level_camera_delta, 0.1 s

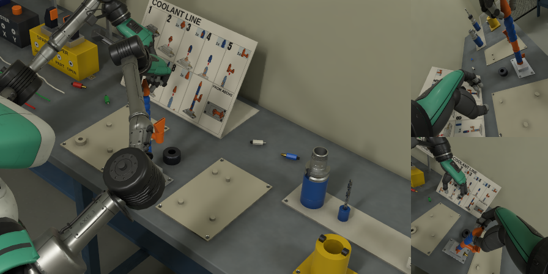R -121 959 1405, -12 98 15, 59 -5 81, 16, tips 15 31 124, 24 62 125, 6 62 124, -10 43 56, -22 42 51. L -157 1033 1619, 0 100 0, -91 0 42, 43, tips 15 -18 125, 24 -76 126, 6 -75 125, -10 -40 66, -22 -39 60. Camera 1249, 2 62 79, 100 -3 0

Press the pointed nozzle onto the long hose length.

R499507501499500500486t502517495i498490497m500494498r499500500l501499501 L501500501t500500499i500500500m500500500l500500500
